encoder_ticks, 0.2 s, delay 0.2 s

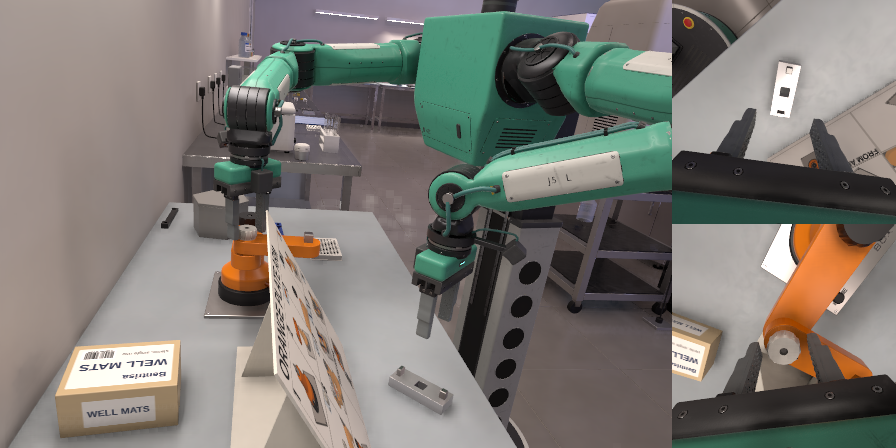R joints 85 -10 -99 61 -91 81 129, 599 180 210, 0 0 -100, -85 -53 1, 51. L joints 36 89 -68 132 67 -67 -8, 336 413 141, 0 0 -100, 83 56 0, 61. Torso joints 757. Base. Camera 704 977 515, -30 -89 -34, -95 29 9
3015,1935,925,2740,1017,2968,3518,51,2459,3060,1272,3552,2806,1282,1956,61,757,0,0,2048

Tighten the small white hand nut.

3016,1933,924,2738,1018,2969,3182,51,2459,3060,1272,3552,2806,1282,1956,61,757,0,0,2048
